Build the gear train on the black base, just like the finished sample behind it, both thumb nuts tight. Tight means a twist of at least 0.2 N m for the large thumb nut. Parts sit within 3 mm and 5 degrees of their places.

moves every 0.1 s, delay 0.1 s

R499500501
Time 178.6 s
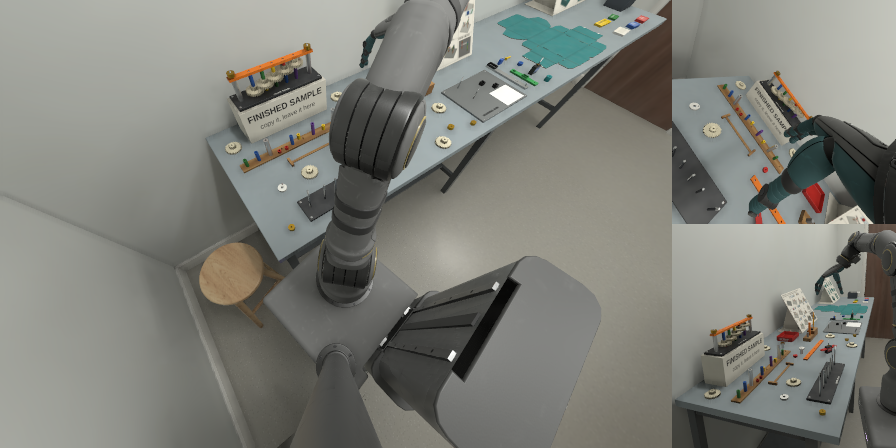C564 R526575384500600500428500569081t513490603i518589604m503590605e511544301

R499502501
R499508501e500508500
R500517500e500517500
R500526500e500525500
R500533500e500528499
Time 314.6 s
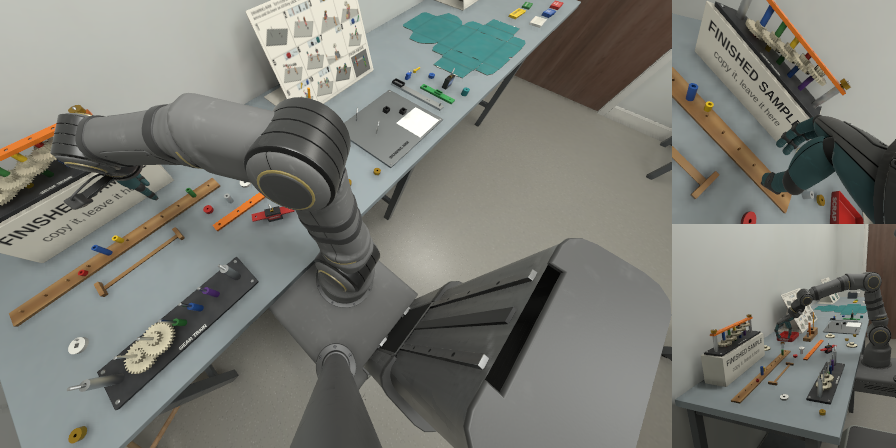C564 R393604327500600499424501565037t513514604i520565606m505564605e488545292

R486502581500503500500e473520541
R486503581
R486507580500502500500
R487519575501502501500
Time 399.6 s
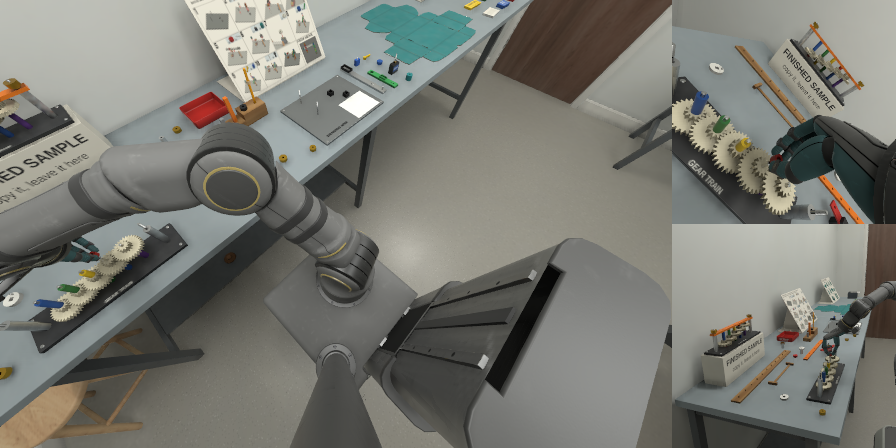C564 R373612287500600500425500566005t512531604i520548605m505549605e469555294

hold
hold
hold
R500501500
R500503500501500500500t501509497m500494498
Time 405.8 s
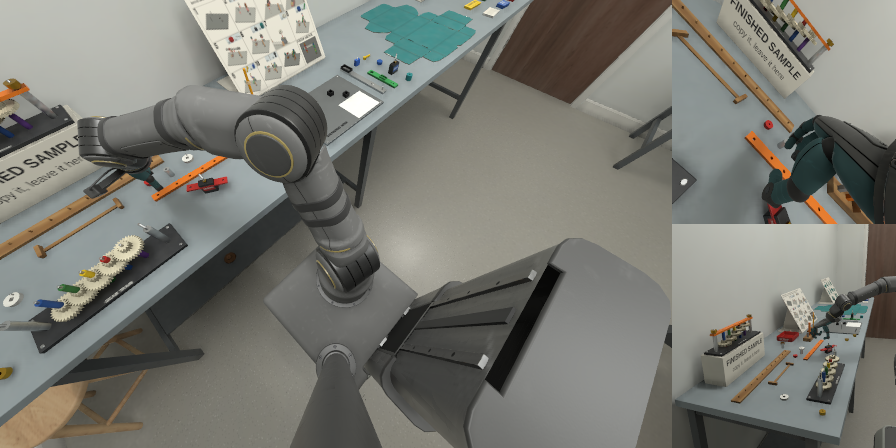C564 R389615340499600501428498570020t513516590i514561591m505537562e484550304

R522520567
R520522565500502501500
R517531554500502501500
R513538540e497513523
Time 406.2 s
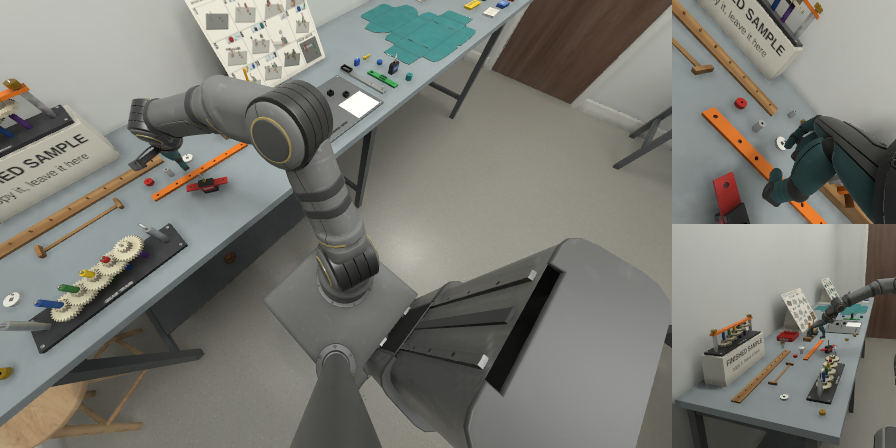C564 R395622359499600501430498571020t513517591i514562592m505537563e485553311

R508535523e496511517
R504527511
hold
hold
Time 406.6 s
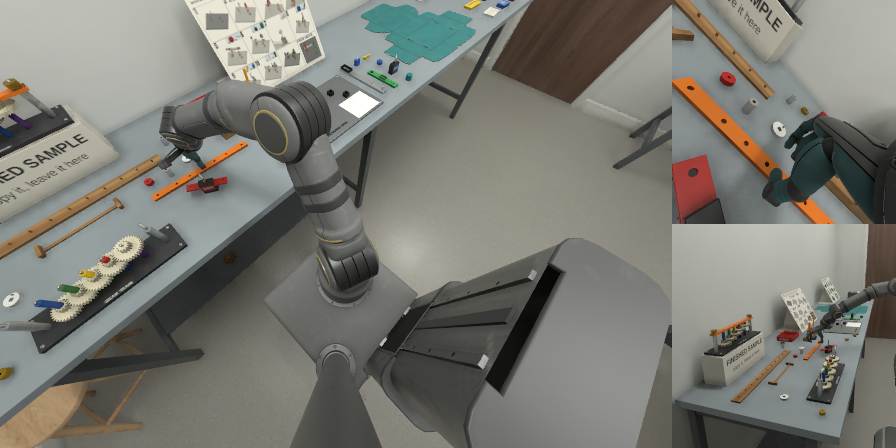C564 R397631365498600501430498572020t513517591i514562592m505537563e484556315

R500503501
hold
hold
hold
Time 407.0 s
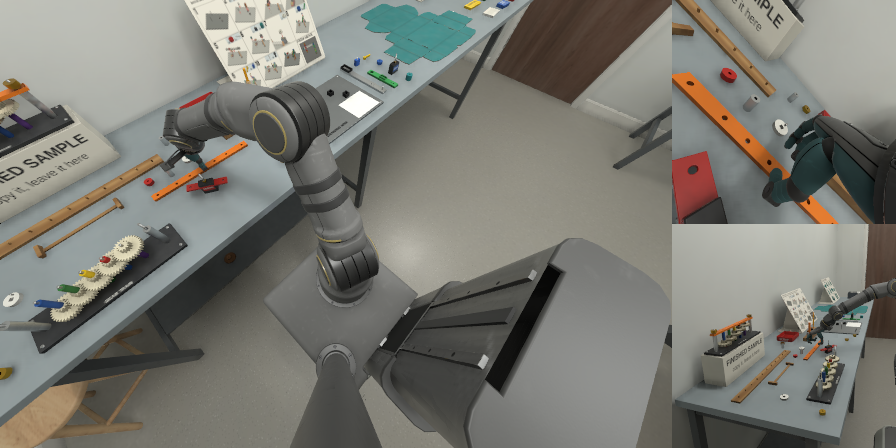C564 R397632365498600502430498572020t513517591i514562592m505537563e484556316

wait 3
R500507501500501500500
R500516501
R500522502
R500523502500501500500
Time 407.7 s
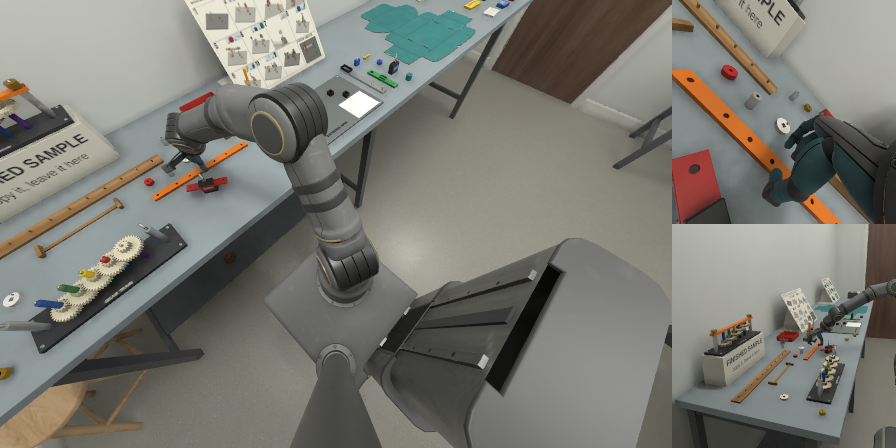C564 R397635365499600502431498572020t513517591i514562592m505537563e482557316

R500516502
R500510501
hold
hold
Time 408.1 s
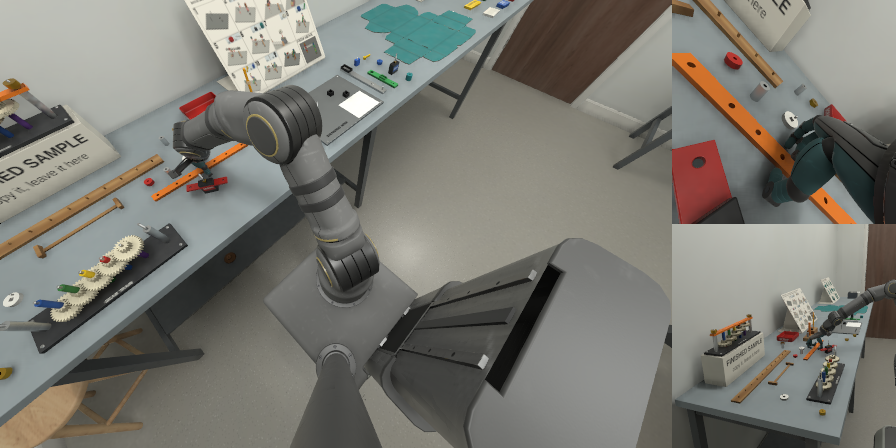C564 R397640365498600502431498573020t513517591i514562592m505537563e481558317

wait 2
Rt501505500i500495500
hold
Ri501495500
Ri501495500
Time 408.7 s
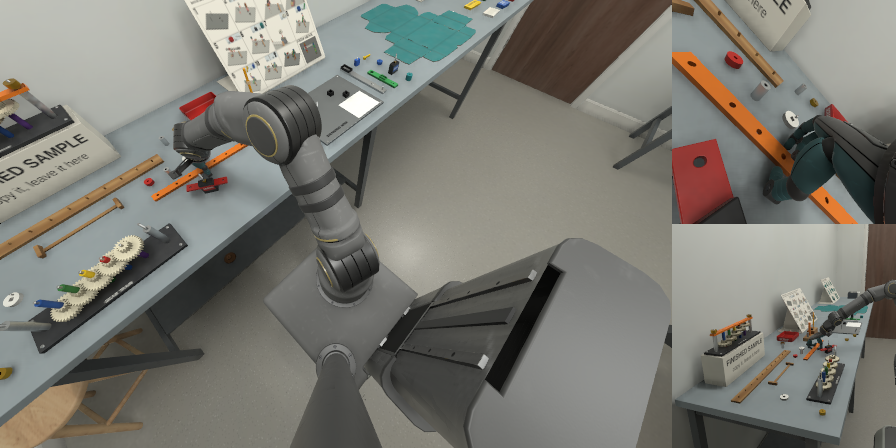C564 R397640365498600502431498573014t514521591i514558592m505537563e481558317

Rt500502500i500495500
Ri500495500
Rt500499500i500499500
Rt500501499i500498499m500500499
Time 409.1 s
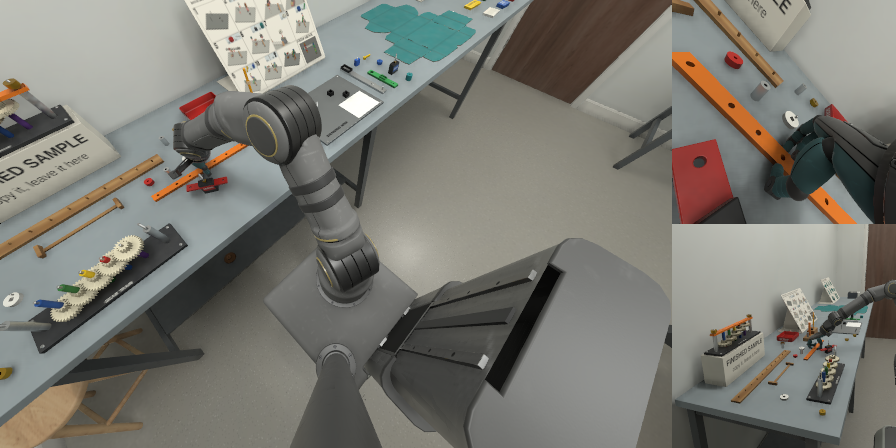C564 R397640365498600502431498573010t514522590i515554592m505537562e481558317

Rt501504498i501496497m500500497
Rt500506498i501494497
R500496501m500500497
R500490500t500506498i501493498m500500497
R499477497
R497460491m500500497
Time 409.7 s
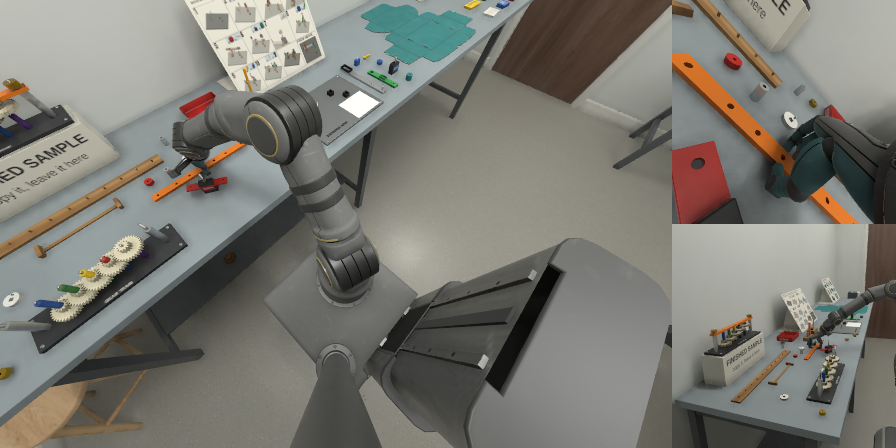C564 R397638365499600502431498573009t514523591i515553592m505537558e481558317

R492451479
R487451463500499500500
R481460447m500500498
R477469436
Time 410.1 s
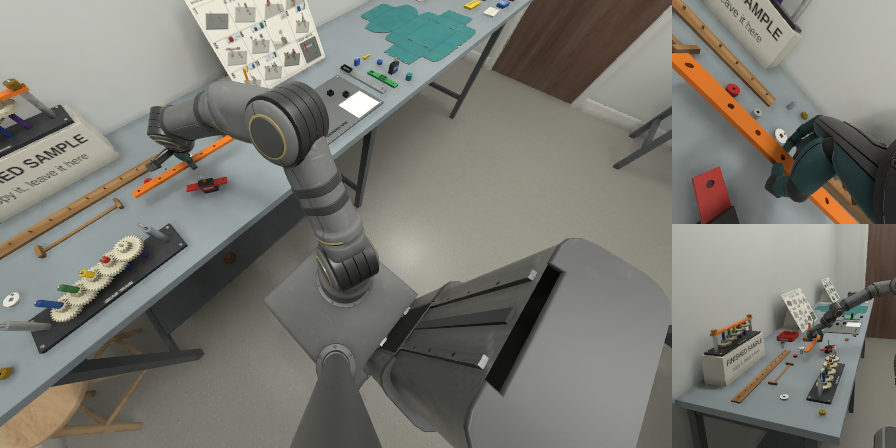C564 R393623356498600502431497572009t514523591i515553592m505537556e484553310

R475476431500499500500
R475479429m500501498
R475480428
R475481428500499500500e488500485
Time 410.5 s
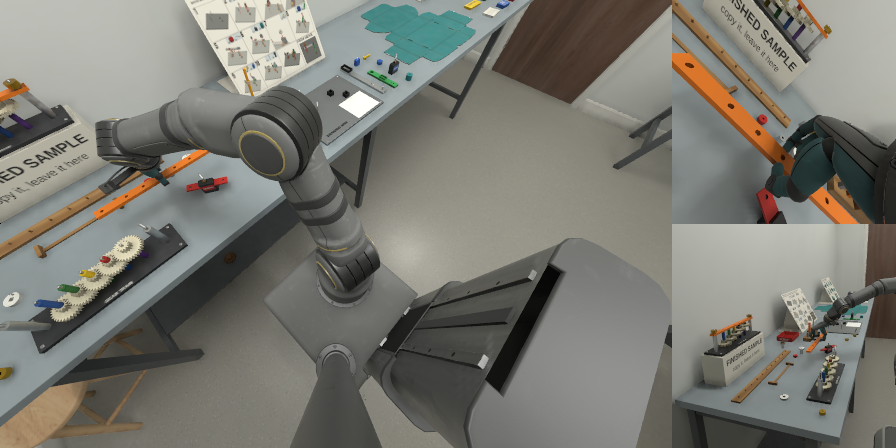C564 R386616335498600502430497572010t514523591i515553592m505538553e481551303

R475481428
R474481429
R474481429500499500500
R474481428
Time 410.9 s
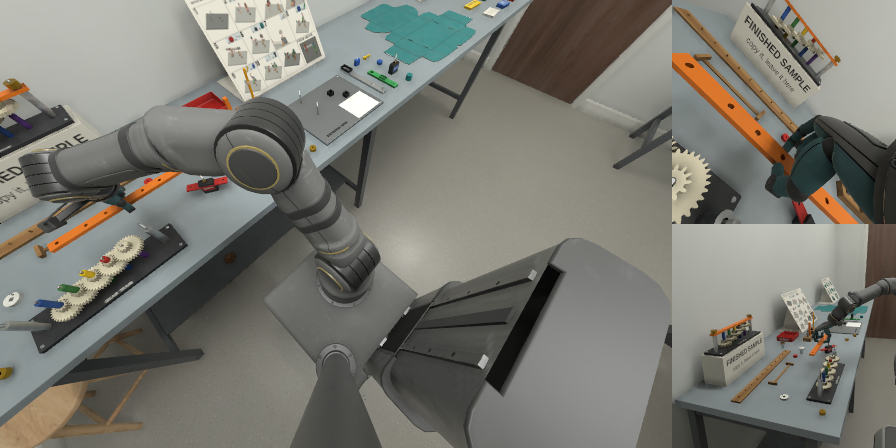C564 R377611313498600502430497571010t514523591i515553592m505538553e476552299

R475481428500498500500
R475481428
R477489434
R480504443499499501500
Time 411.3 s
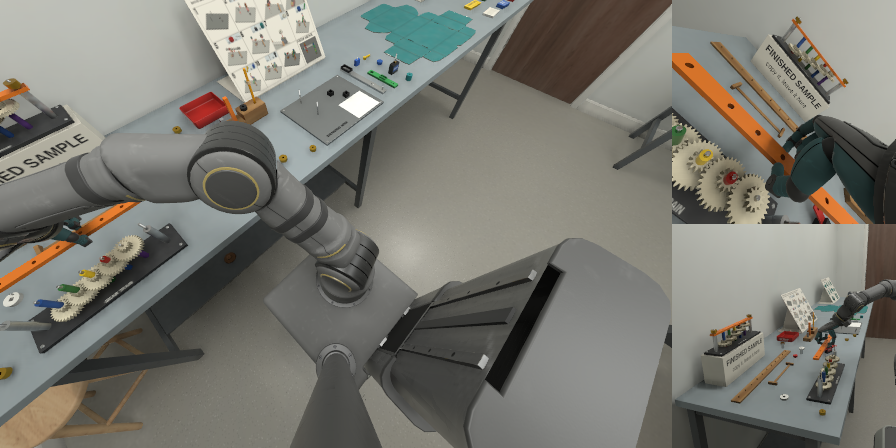C564 R369605291499600502429497570010t514523591i515553592m505538553e467556293

R486515458
R492518475
R496514488
hold
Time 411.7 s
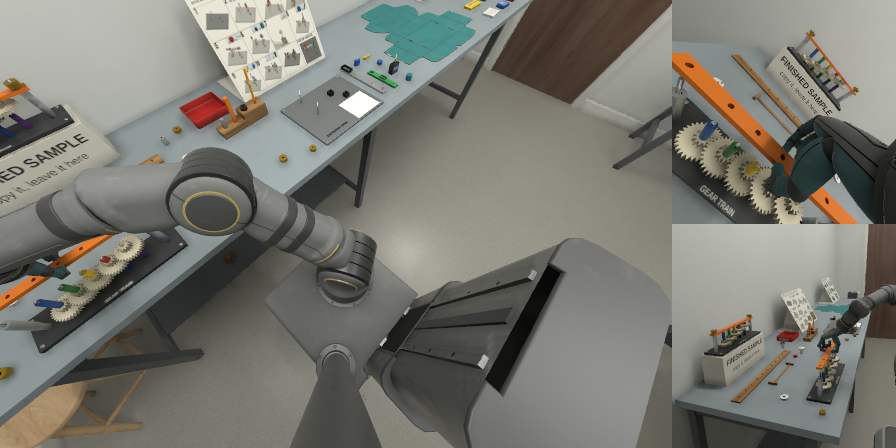C564 R366609284498600502427497569010t514523591i515553592m505538553e462559295

hold
hold
R501500501
hold
hold
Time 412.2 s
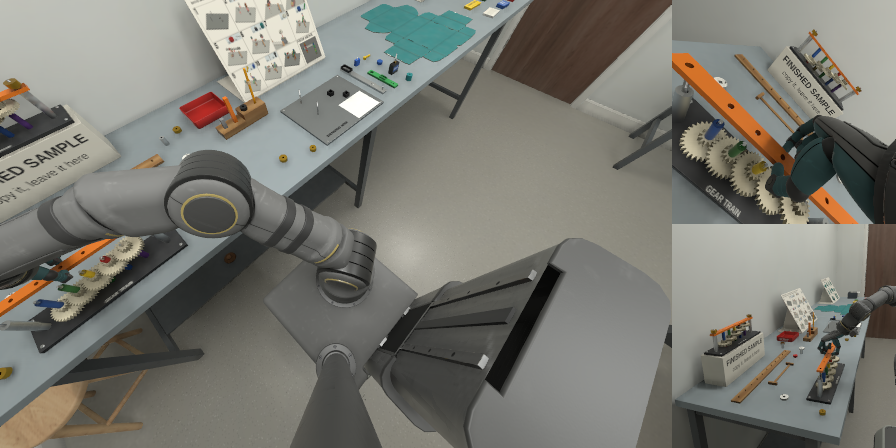C564 R366611280498600502428497570010t514523591i515553592m505538553e461560289

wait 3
R500500502
R500502502
R500504502
R500506502
R501506501
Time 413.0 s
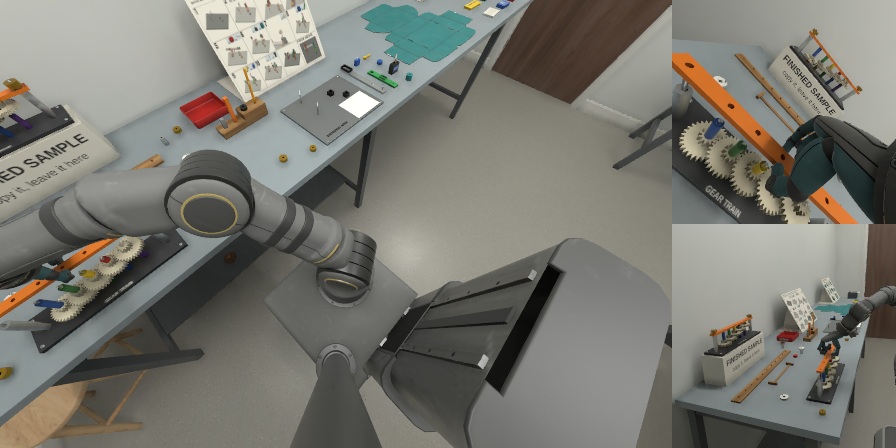C564 R365612280498600502428497570010t514523591i515553592m505538553e461560289

R501506501
R501505501
hold
hold
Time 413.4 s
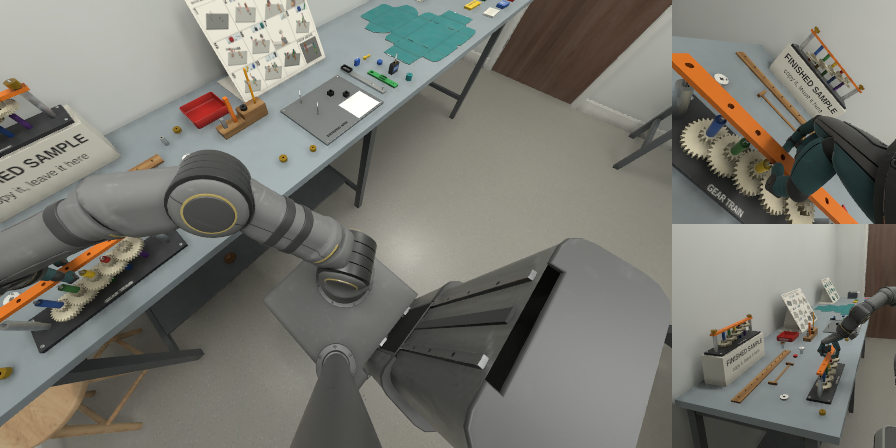C564 R365614280498600502428497570010t514523591i515553592m505538553e461560289

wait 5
R500500501
R500501501500501501500
R500503501
R501505501
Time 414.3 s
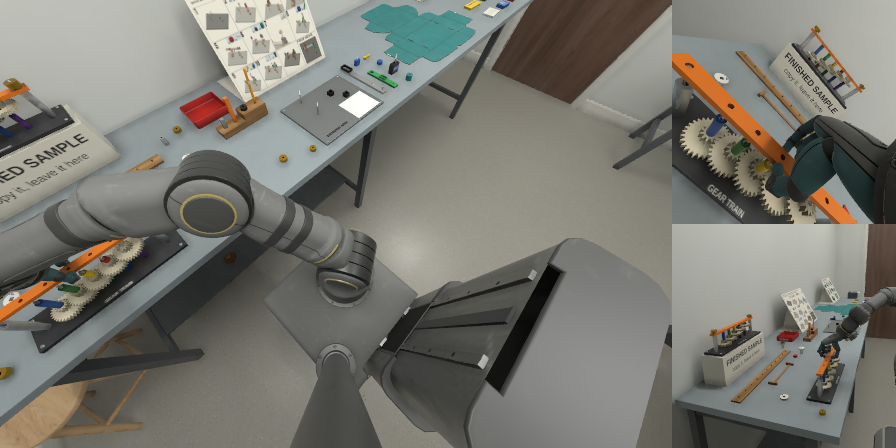C564 R365615280497600502429497570010t514523591i515553592m505538553e461560289

R501506501
R501506501
R500506501
R500504502
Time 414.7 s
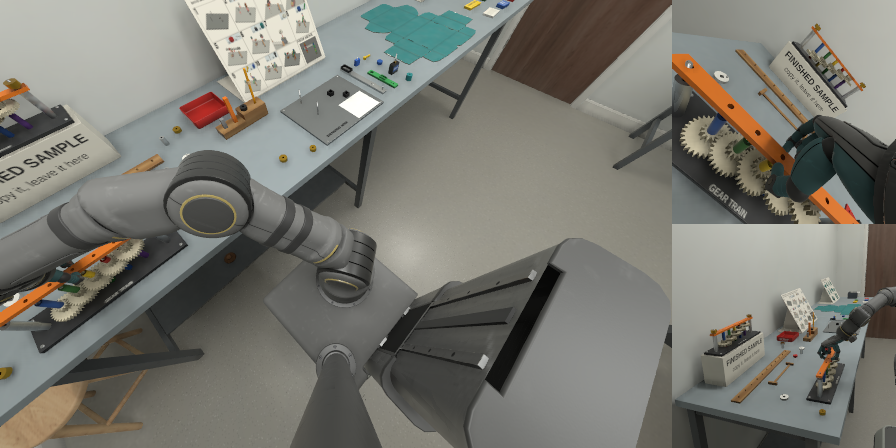C564 R365617280497600502429497570010t514523591i515553592m505538553e461560289

R501503501
R501502500
R501502500e499502504
R500502500
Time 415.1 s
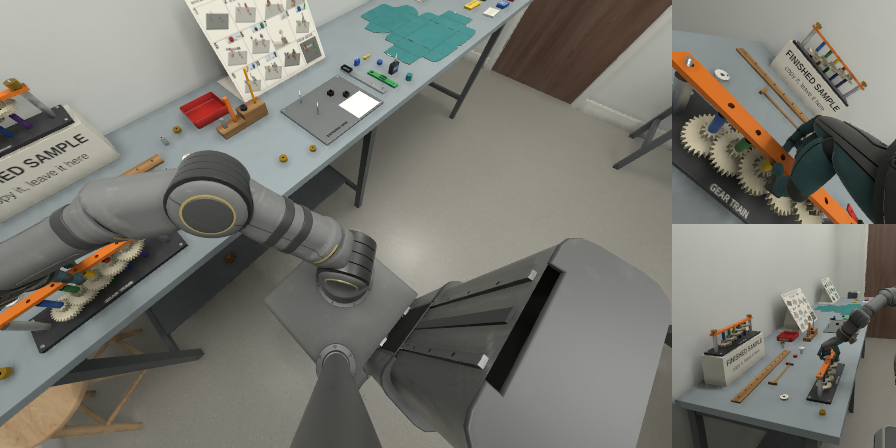C564 R365618280497600502429497570010t514523591i515553592m505538553e461561289

R500503501
R500503501
R501503501
hold
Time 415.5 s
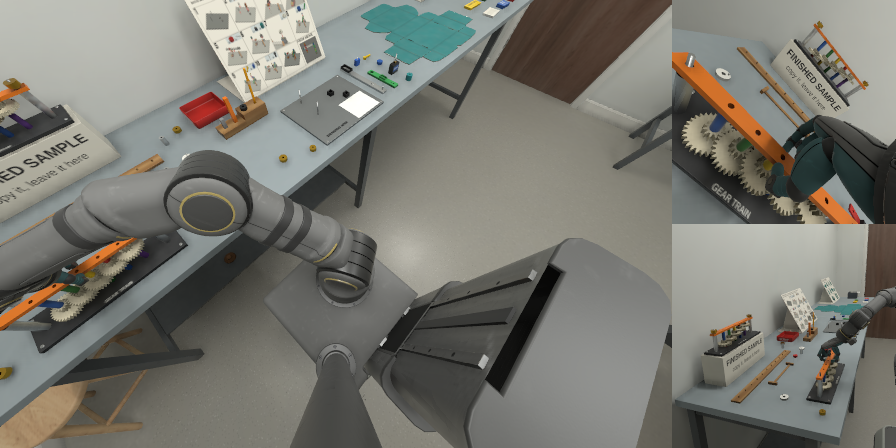C564 R365619280497600502429497570010t514523591i515553592m505538553e460561290

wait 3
Rt500503499i501496498
R501498501t499500500i500499500
Rt500499500i500501500
R501497501t500498500i500502500
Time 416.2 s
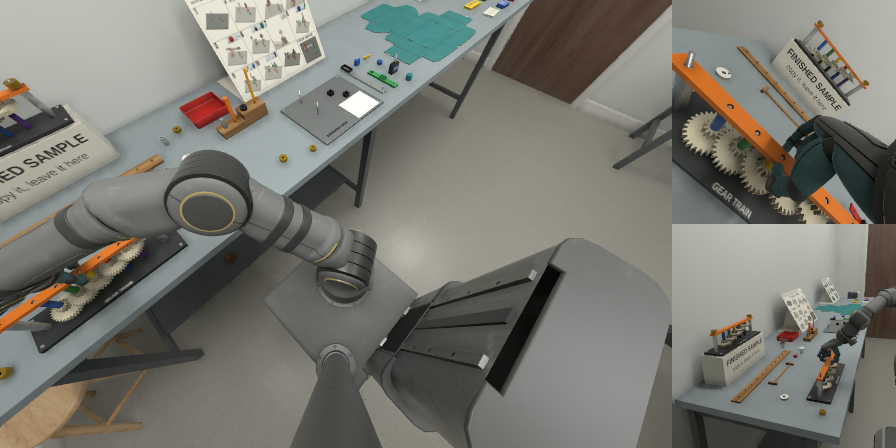C564 R365619280497600502429497570010t514523591i515554593m505538553e460561290

Rt500497500i500502499
R500496501t500496500i500503499
R500490501t499492500i499509499m500499503
R502482503t500495500i499508500m500499506
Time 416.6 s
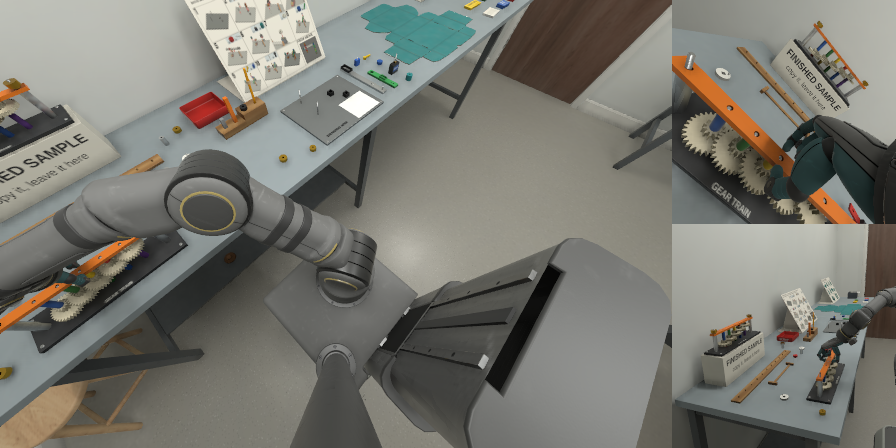C564 R365618280497600502429497570016t514519591i514557592m505538553e460561290

R511474512500499500500m500498506
R523472524499498499500m500500505
R536480537499497499500m500500504
R545491546
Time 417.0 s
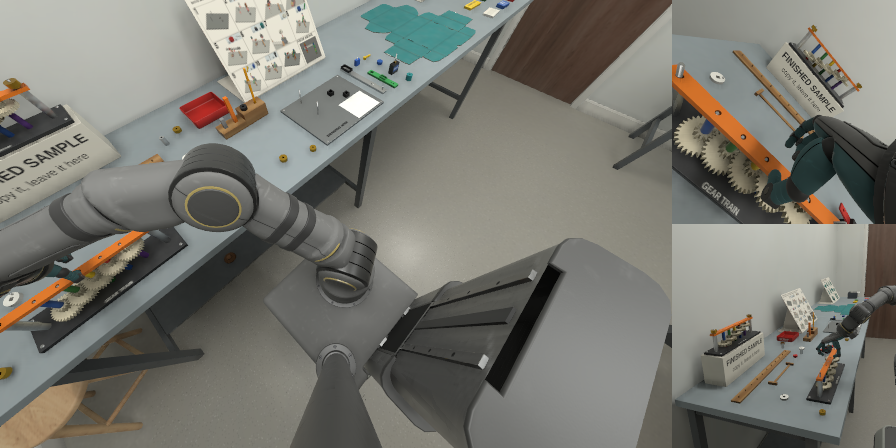C564 R368612287497600501427497569022t514515591i514564592m505536559e464557297

R551501552500497499500
R554507554
R555509555500497499500
R555509555
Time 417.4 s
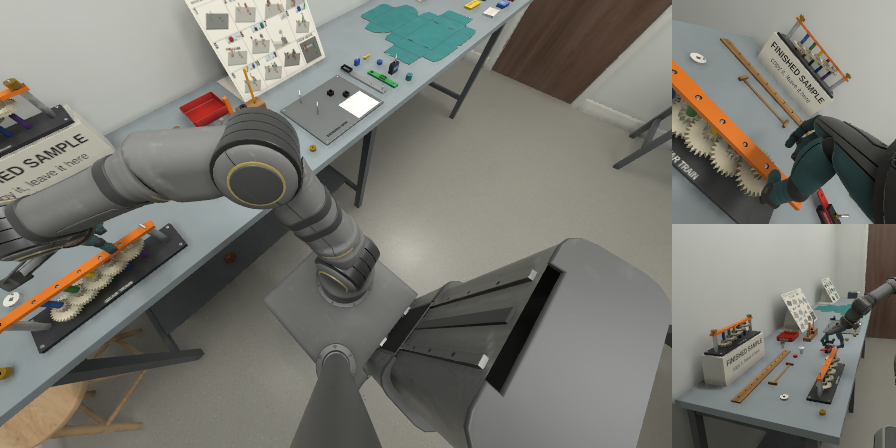C564 R384611299497600501426497567023t514515591i514564592m505536562e485547292

R554509556500497499500
R554509556
R554509557500498499500
R554509556500498499500
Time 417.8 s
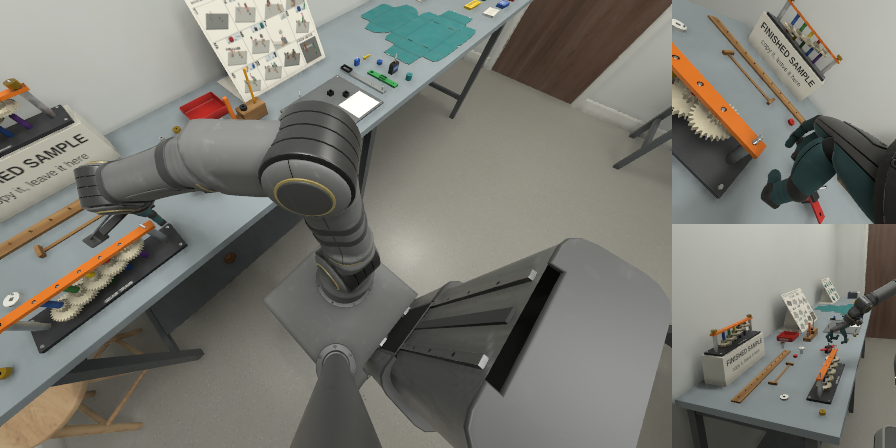C564 R401614316498600501424498565023t514515591i514564592m505536562e497544284

R554508556500497499500
R554508556
R554508556500497499500
R554509555500497499500
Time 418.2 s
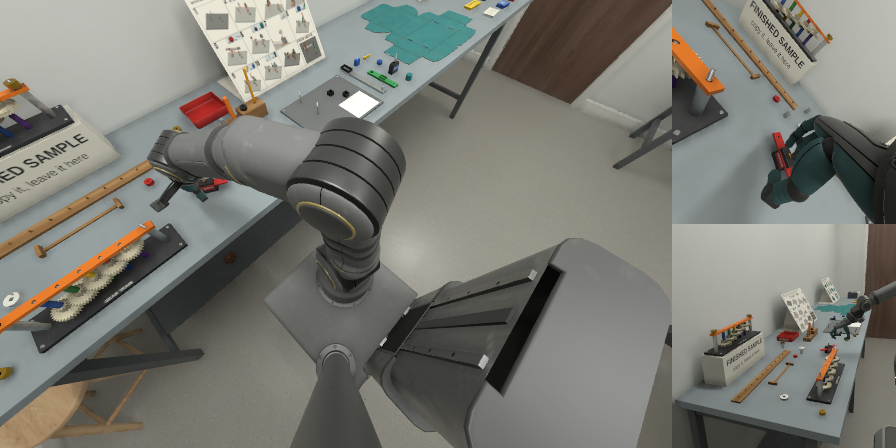C564 R415617331499600500422499563023t514515591i514564592m505536562e502543280

R554509555500497499500
R554509555500497499500
R554510555500497499500
R554510556501497499500
